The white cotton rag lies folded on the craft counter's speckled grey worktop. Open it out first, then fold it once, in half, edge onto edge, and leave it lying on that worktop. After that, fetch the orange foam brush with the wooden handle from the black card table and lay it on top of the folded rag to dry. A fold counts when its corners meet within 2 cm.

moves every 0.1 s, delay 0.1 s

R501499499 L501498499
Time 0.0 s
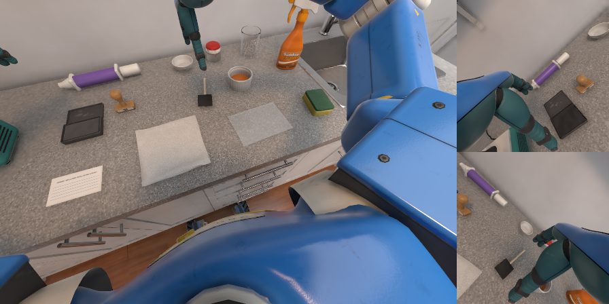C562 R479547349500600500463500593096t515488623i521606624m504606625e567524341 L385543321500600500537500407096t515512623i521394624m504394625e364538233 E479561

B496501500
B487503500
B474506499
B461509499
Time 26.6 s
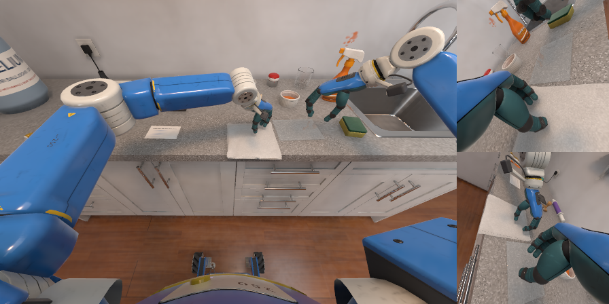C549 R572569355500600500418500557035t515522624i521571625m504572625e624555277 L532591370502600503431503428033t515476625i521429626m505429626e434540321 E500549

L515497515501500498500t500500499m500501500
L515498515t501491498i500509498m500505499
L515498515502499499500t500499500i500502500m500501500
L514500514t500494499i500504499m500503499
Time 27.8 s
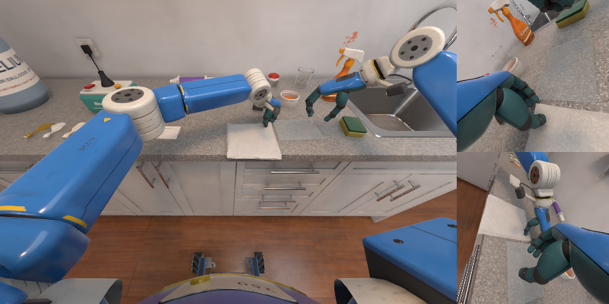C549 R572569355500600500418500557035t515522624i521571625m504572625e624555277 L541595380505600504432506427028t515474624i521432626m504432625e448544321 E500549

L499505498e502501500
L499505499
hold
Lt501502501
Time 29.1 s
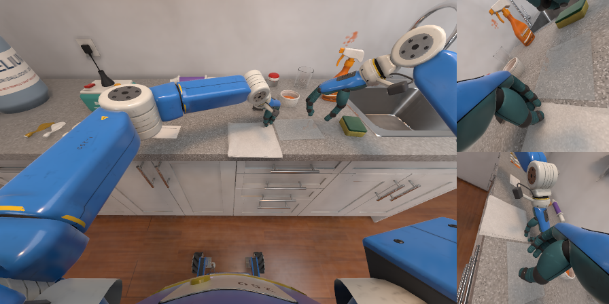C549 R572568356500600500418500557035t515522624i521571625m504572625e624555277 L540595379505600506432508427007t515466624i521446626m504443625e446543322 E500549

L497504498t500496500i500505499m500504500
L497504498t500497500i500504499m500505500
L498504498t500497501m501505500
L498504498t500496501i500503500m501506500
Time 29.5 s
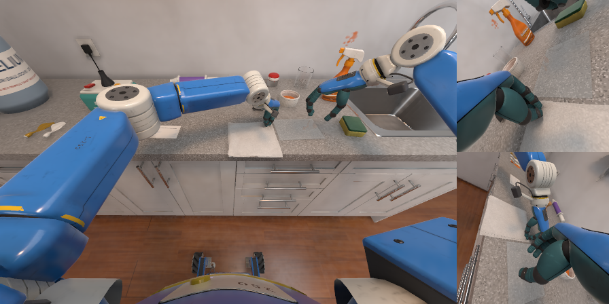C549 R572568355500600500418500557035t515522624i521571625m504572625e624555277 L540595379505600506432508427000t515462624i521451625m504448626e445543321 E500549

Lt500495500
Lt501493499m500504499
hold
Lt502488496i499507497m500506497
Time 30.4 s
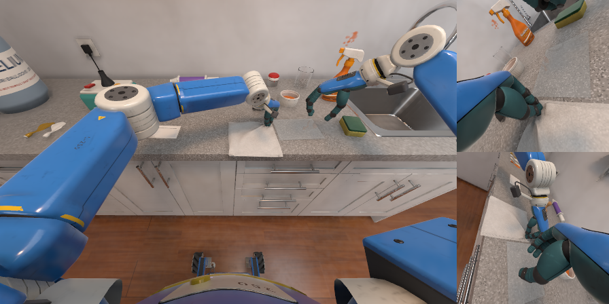C549 R572568355500600500418500557035t515522624i521571625m504572625e624555277 L540595379505600506432508427000t513457624i521453625m507453625e445543321 E500549

hold
hold
L496499499
L492494499
L486487500
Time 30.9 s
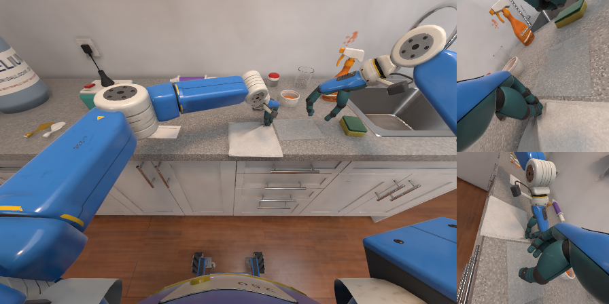C549 R572568355500600500418500557035t515522624i521571625m504572625e624555277 L538594378505600506432508427000t514457625i521453625m507453626e443543321 E500549

L482482499500500499500
L479483499
L480488498
L484492499
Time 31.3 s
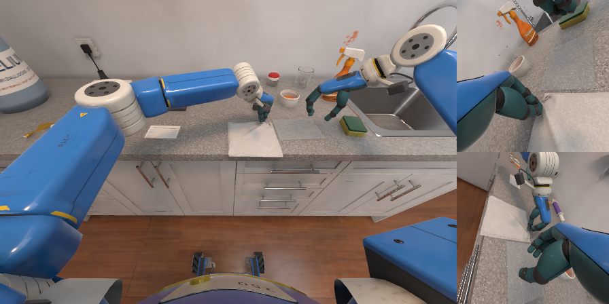C549 R572568355500600500418500557035t515522624i521571625m504572625e624555277 L531588378506600506432509427000t514457625i521453625m507453626e436540321 E500549

L489495499
L494497499t501497499i500499500m497498499
hold
Lt502493498i499503499m498500499
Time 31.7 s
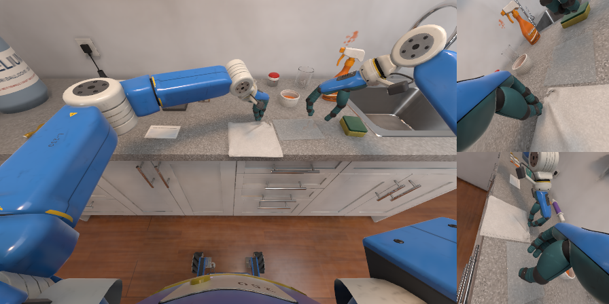C549 R572568355500600500418500557035t515522624i521571625m504572625e624555277 L528587378506600506432508427000t514457625i522450625m504451625e433540320 E500549

Lt502487495i499508497m500503498
L499498499t502493497i499505498m500501499
Lt501499499i500501499m500499500
Lt501500499i500500499
Lt501498499
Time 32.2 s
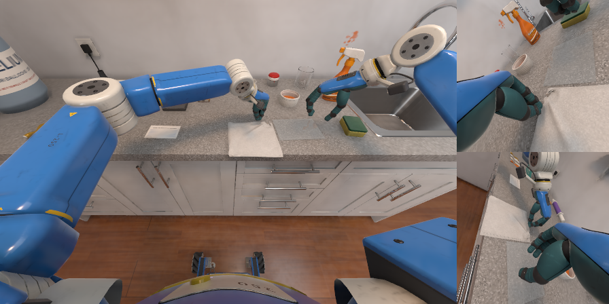C549 R572568355500600500418500557035t515522624i521571625m504572625e624555277 L528587378506600506432508427000t514457624i522449625m504450625e433540320 E500549

L500498499i500501500
L503499499t501504500i500496501m500495501
L507499498t500516501i501487501m500489501
L511499497499500501500t500522501i500480501m499476503
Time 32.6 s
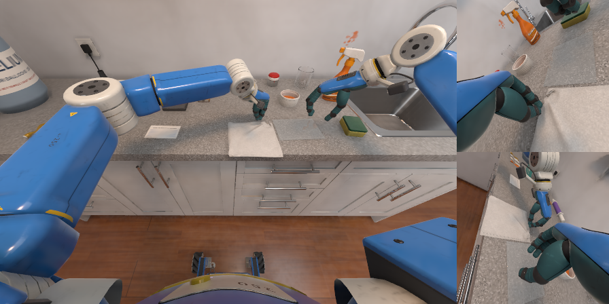C549 R572568355500600500418500557035t515522624i521571625m504572625e624555277 L530587378506600506432508427003t514462624i522444626m504444626e435540321 E500549

L514499497t500519500i499481500m500483500
L515500497m500490499
L514500498t501504500i499496499
L513502498500500501500
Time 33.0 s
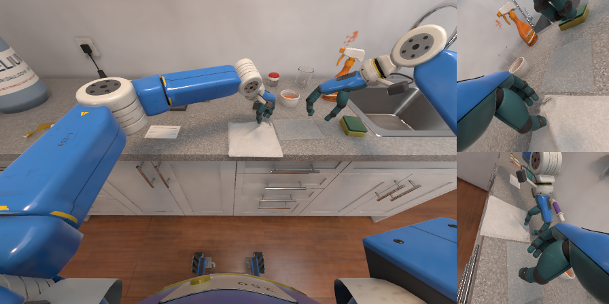C549 R572568355500600500418500557035t515522624i521571625m504572625e624555277 L536588377505600505432507427039t514480624i521426626m504427626e441540321 E500549

L510504498t501499500e514500500
L506506497e509500500
L501506499
L499506499
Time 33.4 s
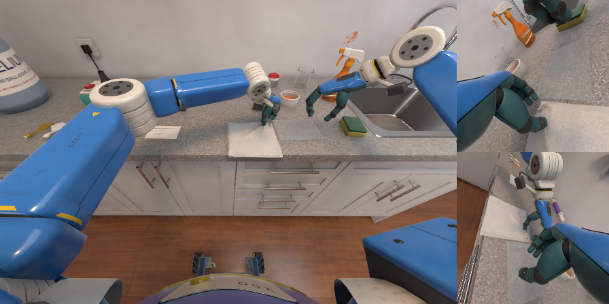C549 R572569355500600500418500557035t515522624i521571625m504572625e624555277 L539591377504600504432506427038t515480624i521426625m504427626e444541321 E500549

L499504499
L499504499
L499505498
L499505498
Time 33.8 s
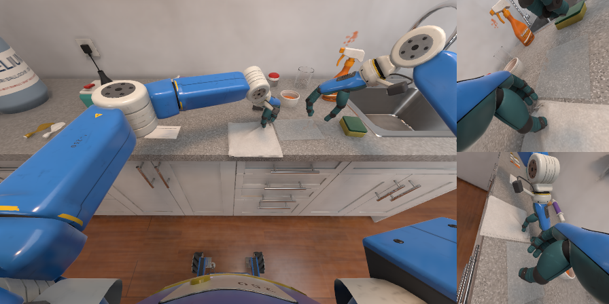C549 R572568355500600500418500557035t515522624i521571625m504572625e624555277 L539593377504600505432506427038t515480624i521426625m504427626e445542321 E500549

L499504499
hold
hold
hold
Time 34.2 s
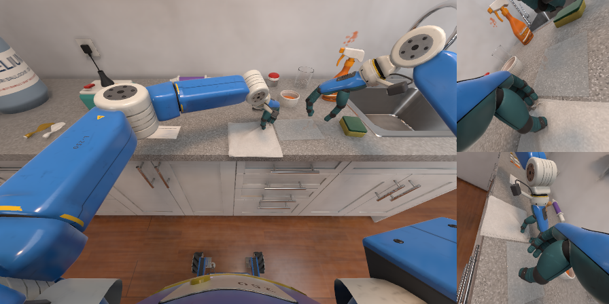C549 R572568355500600500418500557035t515522624i521571625m504572625e624555277 L539595377504600505432506427038t515479625i521426625m504427626e445543321 E500549

hold
Lt500500501
hold
L498500499
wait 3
L498501498499500500500t500494500i500505500m500506500
L497501498498500501500
L496501497498500501500t500494500i500505500m500506500
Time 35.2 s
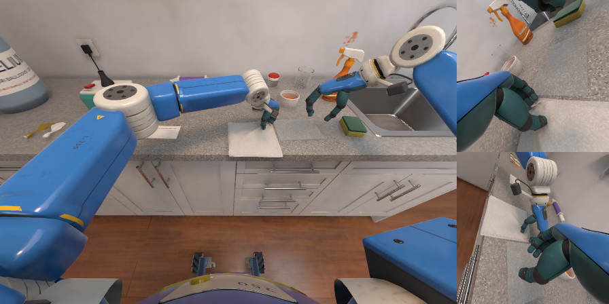C549 R572568355500600500418500557035t515522624i521571625m504572625e624555277 L538595377503600503432504427028t516474625i521431625m504432626e445543321 E500549

L497501497t500494500i500505500m500506500
L497501497t500494500i500505500m500506500
L497500497t500495500i500505500m500506500
L497500497t500494499i500506500m500507499
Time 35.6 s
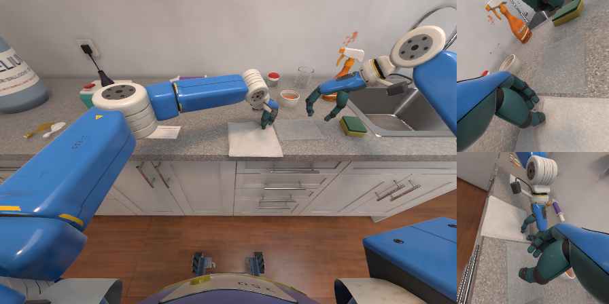C549 R572568355500600500418500557035t515522624i521571625m504572625e624555277 L538595376503600502432503427017t515469625i521436626m504438626e444543321 E500549

L497500497t500494499i500506500m500507499
L496500497t500495500i500506500m500506500
L496500497t500496500i500506500m501505500
L497500497t500496500i500506500m501505500
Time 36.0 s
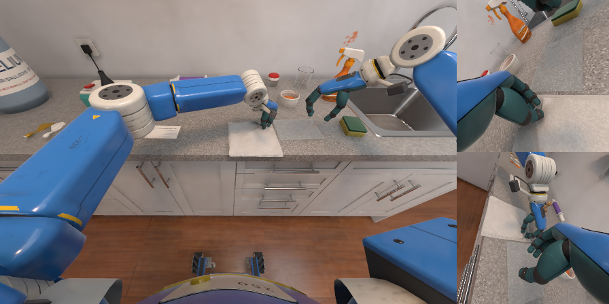C549 R572568355500600500418500557035t515522624i521571625m504572625e624555277 L536595375503600502432504427003t516463625i521444626m504446626e442543321 E500549

L497500497t499495500i500507500m500506500
L497500497t499495500i500507499m500506500
L497500497t499495500i500507498m500505499
Lt500494500
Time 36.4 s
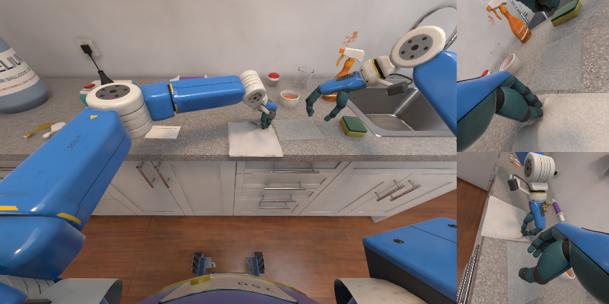C549 R572568355500600500418500557035t515522624i521571625m504572625e624555277 L536595374503600502432504427000t515461625i522448626m504450627e441542321 E500549

Lt501487495i498510496m500506497
Lt502476490i497516494m501510495
Lt504468484i497522490m501513493
hold
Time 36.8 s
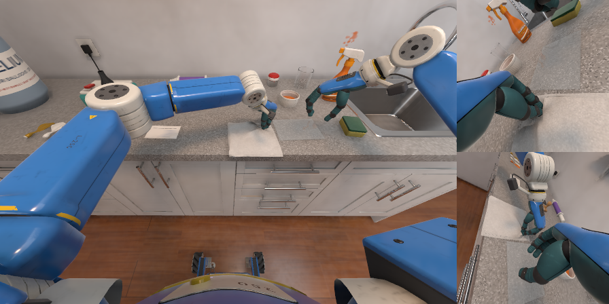C549 R572568355500600500418500557035t515522624i521571625m504572625e624555277 L536595374503600502432504427000t515457625i523454624m505451626e441542321 E500549

Li495516492m500512493
hold
Lt504472486
hold
hold
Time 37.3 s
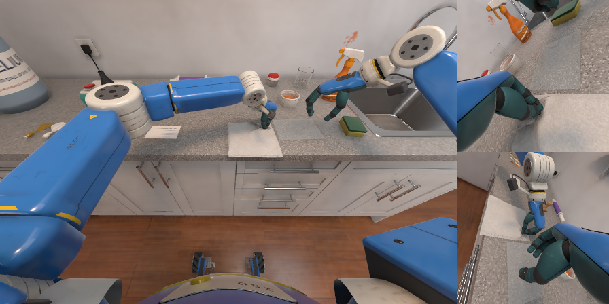C549 R572568355500600500418500557035t515522624i521571625m504572625e624555277 L536595374503600502432504427000t513455624i522456623m504450627e441543321 E500549

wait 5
L499499499
L498496499
L497492499
L495486499
L493483499
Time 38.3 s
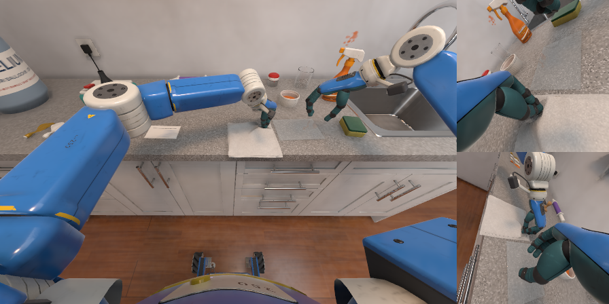C549 R572568355500600500418500557035t515522624i521571625m504572625e624555277 L534592374503600502432503427000t513455623i522456623m504449627e440541321 E500549

L491483499
L489485499
L487487499
L487489499
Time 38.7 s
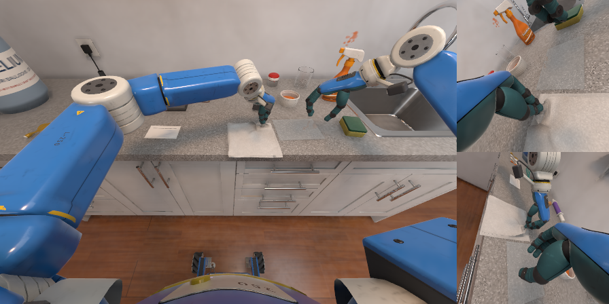C549 R572568355500600500418500557035t515522624i521571625m504572625e624555277 L531587374503600502432504427000t513455623i522456623m504449627e436539321 E500549

L491492499
L494494500
L497496499
hold
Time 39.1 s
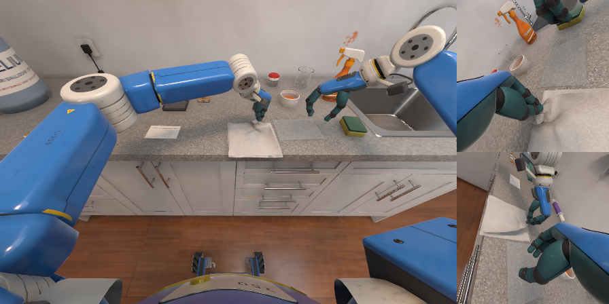C549 R572568355500600500418500557035t515522624i521571625m504572625e624555277 L528585374503600502432503427000t513455623i521456623m504449627e434538320 E500549

hold
hold
R490503504500501500500 L495498499
R480509510500502500500 L491497499
R468515516500503500500 L486496500e492495499
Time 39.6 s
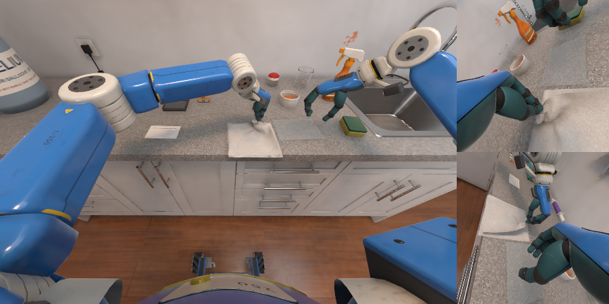C549 R567571358500600500419500559035t515522624i521571625m504572625e623556279 L526584374503600502432503427000t513455623i521456623m504449627e432538320 E500549

R461517520500504499500 L484496501
R457519522500504499500 L482495501
R456520522501504500500 L482495500
R457520522501504500500 L482495501
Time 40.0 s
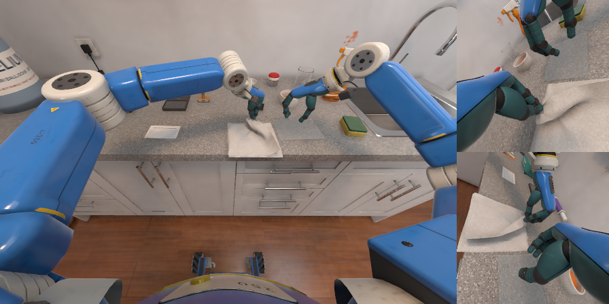C549 R553579366500600499422501563034t515522624i521571625m504572625e615561290 L520583375503600502432504427000t513455623i521456623m504449627e427536319 E500549

R459520521501504500500 L484495500
R464521518501504500500 L482495500
R471522514501503500500 L481496499
R482521508 L481497498
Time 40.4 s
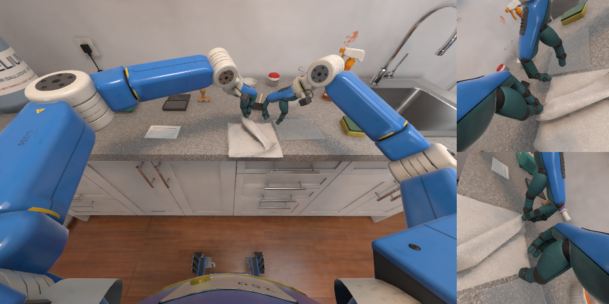C549 R538588374501600500426501567034t515522624i521571625m504572625e605565298 L514582375503600502432504427000t513455623i521456623m504449627e421536317 E500549

R494518502500501500500 L483498498
R500513499 L487498498
R500508499 L491498498
R500504499 L495499498
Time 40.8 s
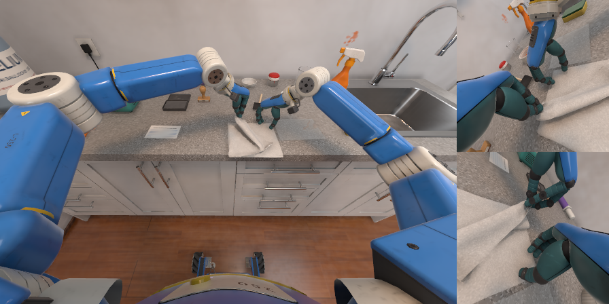C549 R537594375501600500426501567035t515522624i521571625m504572625e604569298 L508581375503600502432504427000t513455623i521456623m504449627e416536316 E500549

hold
hold
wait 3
R499498498 L500498499
R499497498
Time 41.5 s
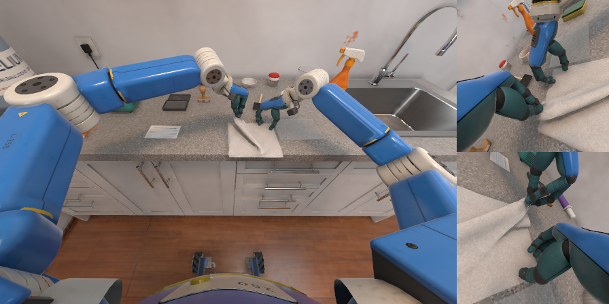C549 R537595375501600500426501567035t515522624i521571625m504572625e604569298 L508581375503600502432503427000t513455623i521456623m504449627e416536316 E500549

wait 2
L499498499
hold
R500500499
R500501499
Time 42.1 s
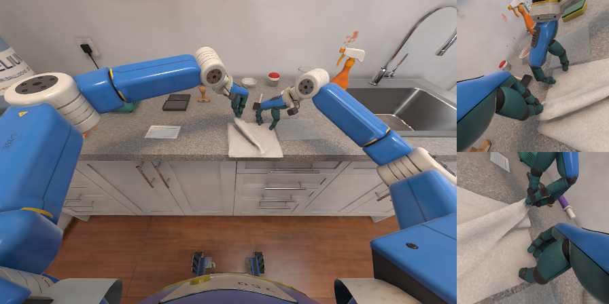C549 R537595375501600500426501567035t515522624i521571625m504572625e604569298 L508581375503600502432503427000t513455623i521456623m504449627e416536316 E500549

R499501499
R499500499
R499500499
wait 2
Rt500506500i500496500m500496500
R499501499
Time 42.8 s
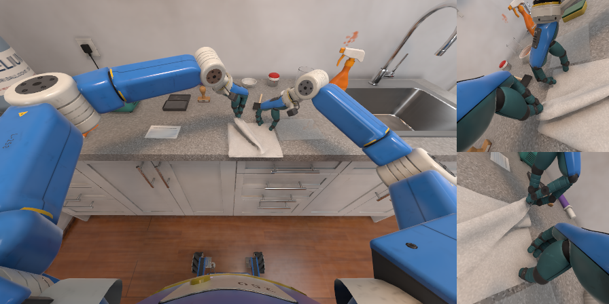C549 R537595375501600500426501567030t515524625i521569625m504570625e604569298 L508581375503600502432503427000t513455623i521456623m504449627e416536316 E500549

Rt500506500i500496500m500496500
Rt500505500i500496500m500496500
Rt500505500i500496500m500496500
Rt500505500i500496500m500496500
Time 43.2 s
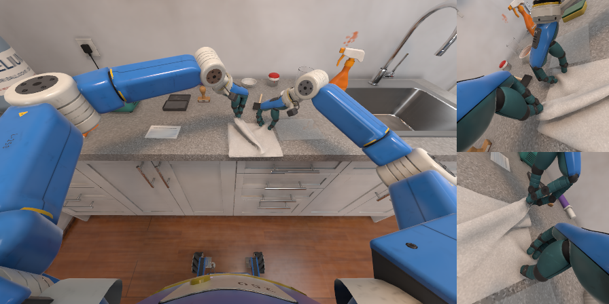C549 R537595375501600500426501567020t515530625i521565625m504565625e604569298 L508581375503600502432503427000t513455623i521456623m504449627e416536316 E500549

Rt500505500i500495500m500496500
Rt500505500i500495500m500496500
Rt500505500i500495500m500496500
Rt500506500i500495500m500496500
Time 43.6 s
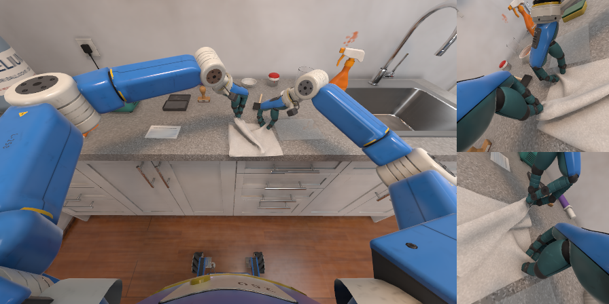C549 R537595375501600500426501567011t515534625i521560625m504560625e604569298 L508581375503600502432503427000t513455623i521456623m504449627e416536316 E500549

Rt500506500i500495500m500495500
Rt500506500i500495500m500495500
Rt500506500i500494500m500495500
Rt500507499i500494499m500495500
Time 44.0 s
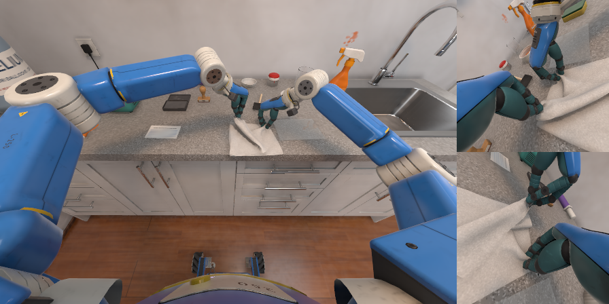C549 R537595375501600500426501567000t515540625i521555626m504555625e604569298 L508581375503600502432503427000t513455623i521456623m504449627e416536316 E500549

Rt500507499i500493498m500495500
Rt501502499m500494500
Ri500497499m500493499
Rt502515495i499491497m500496497
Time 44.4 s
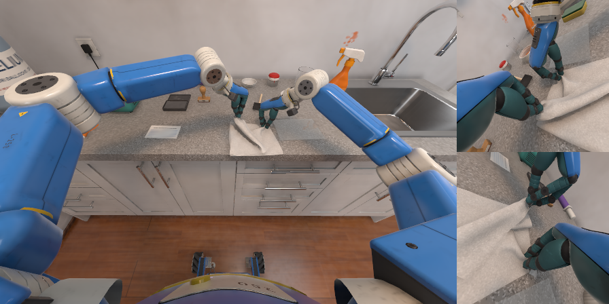C549 R537595375500600500426500567000t515539626i522553626m504550626e604569298 L508581375503600502432503427000t513455623i521456623m504449627e416536316 E500549

R500501499t503526490i498485493m501494495
Rt504534485i497479490m501491494
R500501499
hold
Rm501490494
hold
R500502499
hold
hold
R499501499500500500500
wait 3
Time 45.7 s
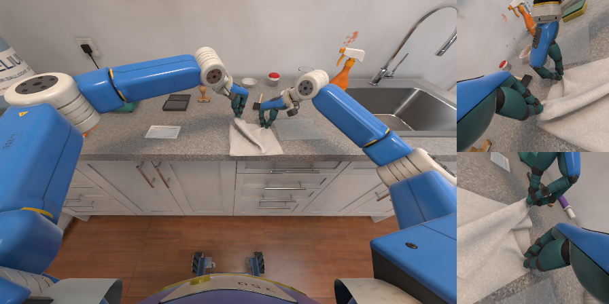C549 R537595375500600500426500567000t515541625i522553626m505552626e604569298 L508581375503600502432503427000t513455623i521456623m504449627e416536316 E500549

hold
R500496498 L494495498501501500500
R501489496 L487490496501502499500
R501480494 L480484494502504499500
R500474493 L476481493502504498500
R500474492 L476480493502504498500e480493490
